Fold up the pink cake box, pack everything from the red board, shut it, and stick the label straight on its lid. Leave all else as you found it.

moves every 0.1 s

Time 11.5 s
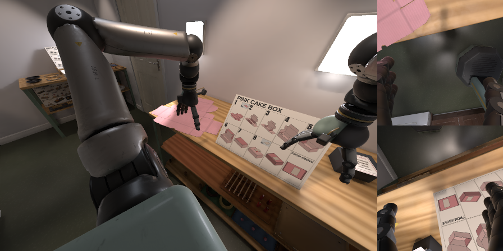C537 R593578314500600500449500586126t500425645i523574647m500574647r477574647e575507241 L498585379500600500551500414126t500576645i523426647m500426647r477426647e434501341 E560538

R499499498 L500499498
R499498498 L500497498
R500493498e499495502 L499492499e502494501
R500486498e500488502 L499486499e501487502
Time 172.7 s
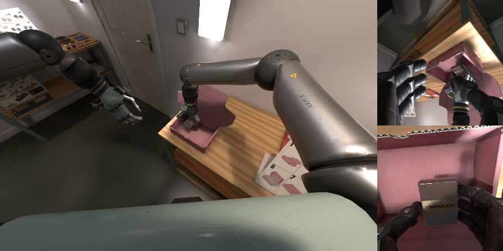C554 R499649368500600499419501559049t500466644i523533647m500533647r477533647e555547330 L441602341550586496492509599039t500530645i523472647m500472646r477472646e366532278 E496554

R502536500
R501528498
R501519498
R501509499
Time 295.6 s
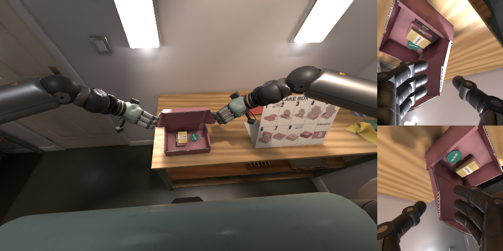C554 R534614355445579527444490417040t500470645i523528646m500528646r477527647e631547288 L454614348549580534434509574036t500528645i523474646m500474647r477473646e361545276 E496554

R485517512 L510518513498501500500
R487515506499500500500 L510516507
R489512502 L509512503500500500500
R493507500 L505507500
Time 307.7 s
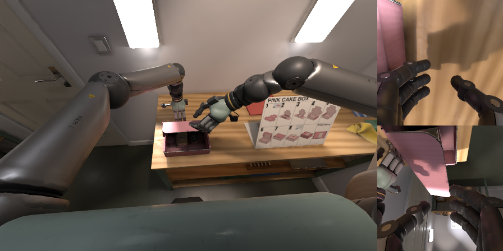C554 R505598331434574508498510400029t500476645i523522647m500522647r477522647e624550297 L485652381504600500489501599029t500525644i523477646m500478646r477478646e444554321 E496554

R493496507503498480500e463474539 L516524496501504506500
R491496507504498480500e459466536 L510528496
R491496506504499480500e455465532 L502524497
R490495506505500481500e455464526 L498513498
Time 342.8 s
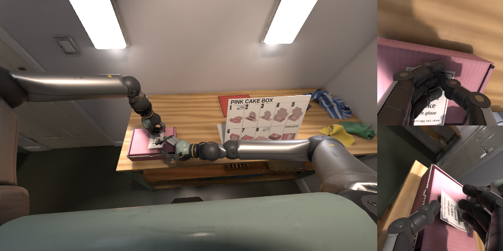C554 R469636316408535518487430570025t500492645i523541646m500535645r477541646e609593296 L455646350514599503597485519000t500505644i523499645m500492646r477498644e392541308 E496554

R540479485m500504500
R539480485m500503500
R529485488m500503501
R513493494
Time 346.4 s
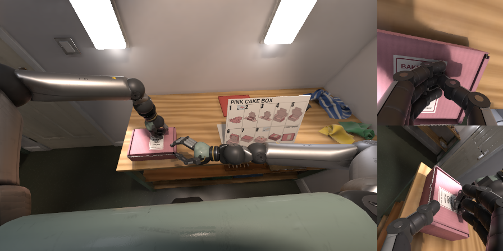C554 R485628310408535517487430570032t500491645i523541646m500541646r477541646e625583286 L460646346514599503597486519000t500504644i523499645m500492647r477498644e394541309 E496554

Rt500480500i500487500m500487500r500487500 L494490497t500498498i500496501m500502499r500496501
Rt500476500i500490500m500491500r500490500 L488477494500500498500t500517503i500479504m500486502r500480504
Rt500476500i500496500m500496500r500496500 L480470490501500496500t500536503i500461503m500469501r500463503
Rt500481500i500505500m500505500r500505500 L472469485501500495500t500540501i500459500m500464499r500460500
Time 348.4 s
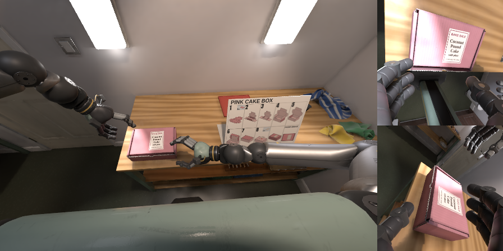C554 R486628310408535517487430570079t500451645i523547647m500547647r477547647e625583285 L426611329533594507592466518079t500549645i523453646m500453647r477453647e358535265 E496554

hold
hold
R500500498
hold
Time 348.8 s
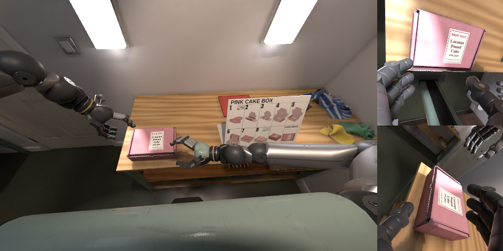C554 R486628309408535517487430570079t500451645i523547647m500547647r477547647e625583285 L426611329533594507592466518079t500549645i523453646m500453647r477453647e358535265 E496554

hold
hold
hold
hold
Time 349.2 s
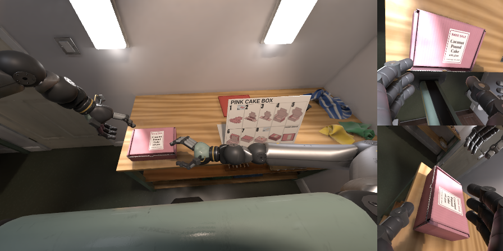C554 R486628309408535517487430570079t500451645i523547647m500547647r477547647e625583285 L426611329533594507592466518079t500549645i523453646m500453647r477453647e358535265 E496554

hold
hold
hold
hold
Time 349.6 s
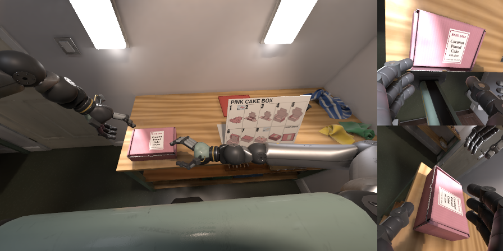C554 R486628309408535517487430570079t500451645i523547647m500547647r477547647e625583285 L426611329533594507592466518079t500549645i523453646m500453647r477453647e358535265 E496554

done
